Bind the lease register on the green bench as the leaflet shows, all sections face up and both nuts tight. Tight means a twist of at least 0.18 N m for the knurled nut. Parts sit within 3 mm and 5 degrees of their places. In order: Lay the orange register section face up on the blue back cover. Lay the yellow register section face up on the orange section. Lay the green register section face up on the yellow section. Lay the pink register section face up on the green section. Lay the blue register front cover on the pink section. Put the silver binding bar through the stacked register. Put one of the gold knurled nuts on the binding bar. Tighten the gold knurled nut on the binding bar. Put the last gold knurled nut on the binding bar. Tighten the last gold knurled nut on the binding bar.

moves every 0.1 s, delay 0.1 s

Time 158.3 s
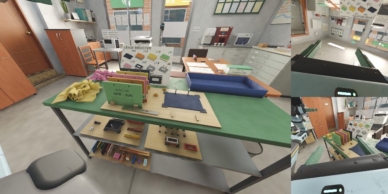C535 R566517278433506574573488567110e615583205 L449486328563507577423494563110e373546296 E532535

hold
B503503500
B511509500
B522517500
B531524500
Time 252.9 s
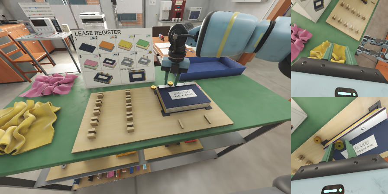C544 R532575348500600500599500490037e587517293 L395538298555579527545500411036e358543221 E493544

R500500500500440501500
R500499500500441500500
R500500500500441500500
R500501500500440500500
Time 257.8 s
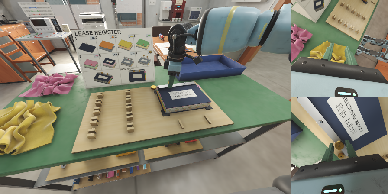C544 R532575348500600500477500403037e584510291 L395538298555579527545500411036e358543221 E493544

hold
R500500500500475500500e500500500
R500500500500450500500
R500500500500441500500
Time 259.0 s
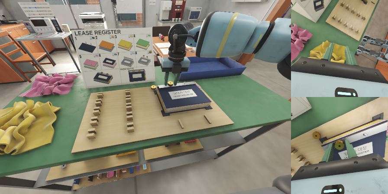C544 R532575348500600500600500501037e587517293 L395538297555579527545500411036e358543221 E493544

R500500500500441501500e503504500
R500500500500440500500
R500500500500440500500
R500500500500440500500
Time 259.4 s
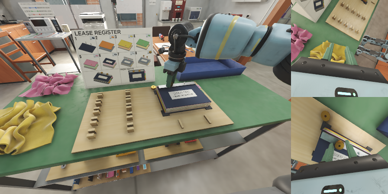C544 R532575348500600500552500585037e588520294 L395538298555579527545500411036e358543221 E493544

R500500500500440500500
R500500500500440500500e500503501
R500500500500441501500
R500500500499441501500
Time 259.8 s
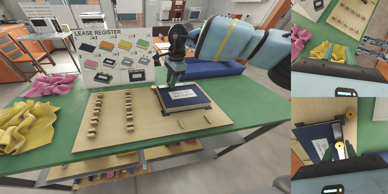C544 R532575348500600500465500594037e588523295 L395538298555579527545500411036e358543221 E493544

R500501500499440500500
R500500500500440500500e499502501
R500500500500440501500
R500500500500440501500
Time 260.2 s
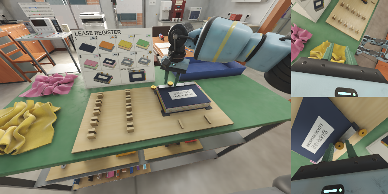C544 R532575348500600500405500532037e588525295 L395539298555579527545500411036e358543221 E493544

R500500500500445500463
R500500500500465500500
hold
hold
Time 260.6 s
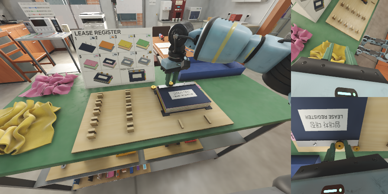C544 R532574348500600500409500459027e588527295 L395538298555579527545500411036e358543221 E493544

R500500500500500500500
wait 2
R500500500500525500500e500496499
R500501500500550500500
R500501500500559499500
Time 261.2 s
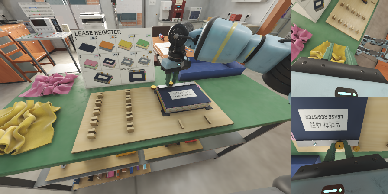C544 R532574348500600500404500471027e588526295 L395538297555579527545500411036e358543221 E493544

R500501500500559499500
R500501500500560499500e498492499
R500501500500560499500
R500501500500560499500
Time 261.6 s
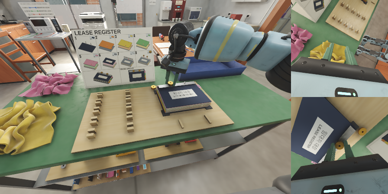C544 R532574348499600500417500556027e588524295 L395538297555579527545500411036e358543221 E493544

R500501500500560499500
R500501500500559499500
R500501500500559500500e499494499
R500501500500560500500
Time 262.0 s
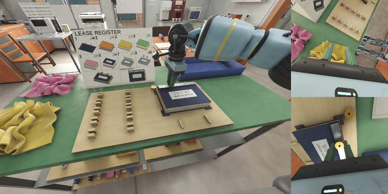C544 R532575348500600500492500600027e588522295 L395539298555579527545500411036e358543221 E493544

R500501500500560500500
R500501500500560499500
R500501500500560499500e496492499
R500501500500559500500
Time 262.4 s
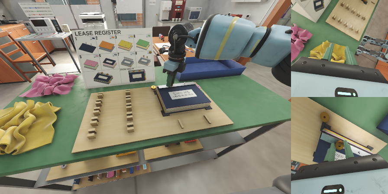C544 R532575348500600500573500568027e588520294 L395539298555579527545500411036e358543221 E493544

R500501500500559500500
R500501500500560499500
R500501500500560499500e496491498
R500501500500560499500
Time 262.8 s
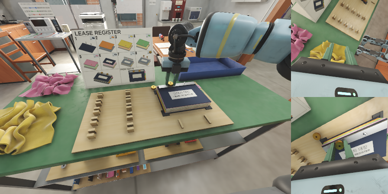C544 R532575348500600500600500497027e587517293 L395538298555579527545500411036e358543221 E493544

R500501500499559499500
R500501500499560500500
R500501500500560499500e496491497
R500501500500559499500
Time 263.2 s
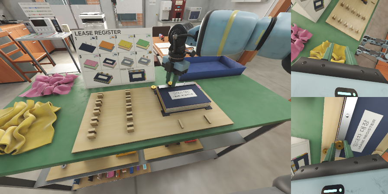C544 R532575348500600500560500420027e586514293 L395538298555579527545500411036e358543221 E493544

R500501500500555499514
R500501500500535500510
R500501500500513500500
hold
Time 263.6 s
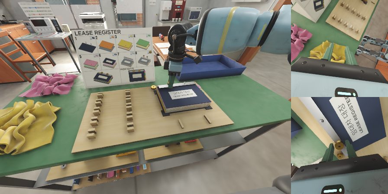C544 R532575348500600500479500402037e584510292 L395538297555579527545500411036e358543221 E493544

R500499500
hold
hold
hold
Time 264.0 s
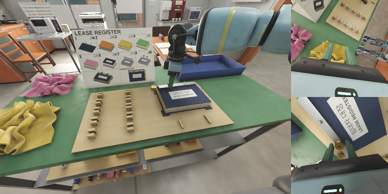C544 R532575348500600500477500403037e584510291 L395538297555579527545500411036e358543221 E493544

R500500500500475500500
R500500500500450501500e503505502
R500501500499441501500
R500500500500441500500
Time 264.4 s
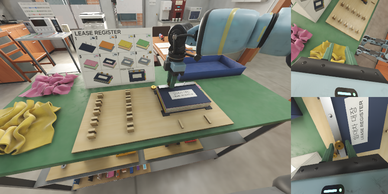C544 R532575348500600500525500403037e585512292 L395539298555579527545500411036e358543221 E493544

R500500500500441500500
R500500500500440500500
R500500500500440501500
R500500500500440501500e503506501
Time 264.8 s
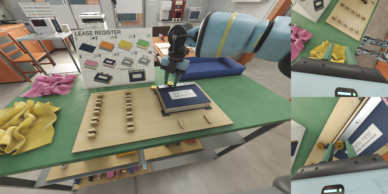C544 R532575348500600500591500459037e586516293 L395539298555579527545500411036e358543221 E493544

R500500500500440501500
R500500500500440500500
R500500500500441500500
R500500500500441501500e500504502
